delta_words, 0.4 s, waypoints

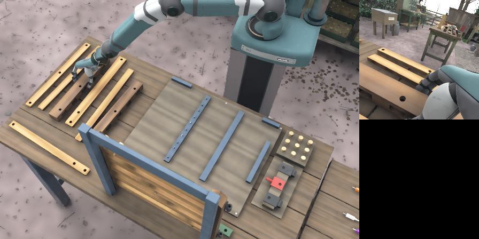R -436 1367 1046, -20 91 -36, -87 0 49, 58, tips 15 10 124, 21 83 126, 4 83 125. Base. Camera 1397, 0 85 53, 100 0 0

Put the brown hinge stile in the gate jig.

R right 0 tipaway 0 close 31t500510500i500488500m500489500 B500500500
